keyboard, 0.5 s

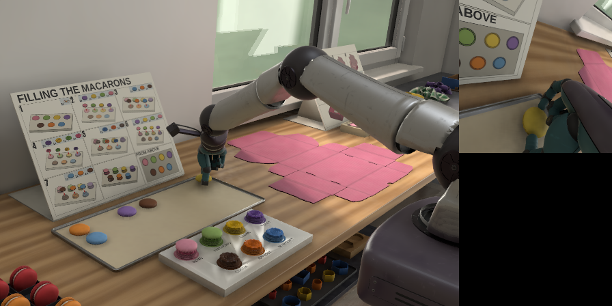R -28 587 1367, 0 100 0, -5 0 100, 24, tips 16 20 106, 16 74 107, 7 44 66, -10 41 59, -21 40 53. Camera 599, 2 34 94, 100 -7 0

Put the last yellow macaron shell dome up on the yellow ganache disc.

> d26 r30 s94 e1 x4
